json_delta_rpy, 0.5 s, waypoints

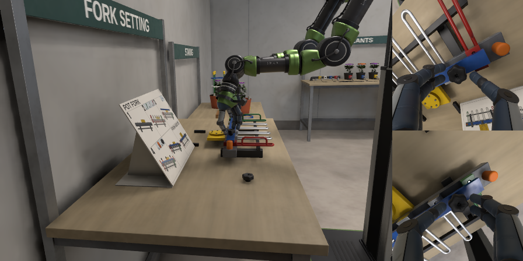R 604 -106 117, -7 -17 -98, -42 -89 18, 41, tips 0 -29 145, 12 30 147, -12 29 146. L 599 234 117, -11 -15 -98, 58 79 -18, 43, tips 0 30 145, 12 -29 147, -12 -29 147. Base. Camera 534 1370 396, 17 -96 -24, -99 -17 -4

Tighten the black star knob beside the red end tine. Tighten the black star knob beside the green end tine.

{"right": {"position": {"x": -2.6, "y": -0.5, "z": 0.0}, "rotation": {"roll": 0.8, "pitch": 0.2, "yaw": 77.6}, "grip": 0.36, "thumb": {"thumb_x": 0.0, "thumb_y": -2.1, "thumb_z": 0.3}, "index": {"index_x": 0.0, "index_y": 1.4, "index_z": -0.1}, "middle": {"middle_x": 0.0, "middle_y": 1.1, "middle_z": -0.1}}, "left": {"position": {"x": -2.6, "y": 0.4, "z": 0.2}, "rotation": {"roll": 0.7, "pitch": -0.1, "yaw": 77.1}, "grip": 0.36, "thumb": {"thumb_x": 0.0, "thumb_y": 1.0, "thumb_z": -0.1}, "index": {"index_x": 0.0, "index_y": -1.3, "index_z": -0.1}, "middle": {"middle_x": 0.0, "middle_y": -1.2, "middle_z": -0.1}}}
